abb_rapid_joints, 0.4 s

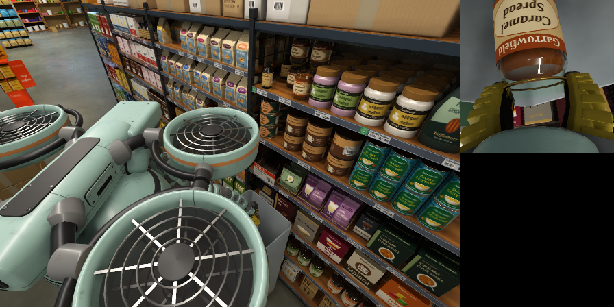R joints 88 11 -11 5 127 8 -135, 397 -422 900, 6 -58 -81, 99 11 0, 55. Torso joints 854. Camera -313 -352 1901, 78 7 -62, 7 -100 -2
MoveAbsJ [87.9,10.6,-10.9,4.9,127.4,8.3,-134.8], vmax, fine, tool0;
g_MoveTo 54.6;
Set_torso [853.9];

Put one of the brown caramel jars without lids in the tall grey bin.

MoveAbsJ [92.4,9.6,-13.2,6.2,128.7,9.3,-142.2], vmax, fine, tool0;
g_MoveTo 40.5;
Set_torso [813.5];
